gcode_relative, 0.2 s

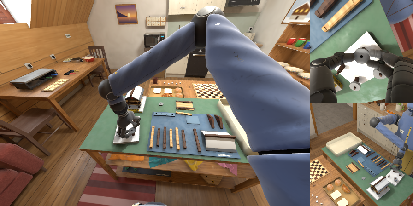R 539 156 894, 10 -8 -99, -77 62 -13, 33, tips 0 -29 159, 15 28 160, -15 25 160. Base. Camera 140 -26 1479, 76 5 -65, 4 -100 -2

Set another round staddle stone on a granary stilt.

G91 G1 X0.5 Y-0.4 Z-8.2 A0.0 B0.0 C0.0 S17.8
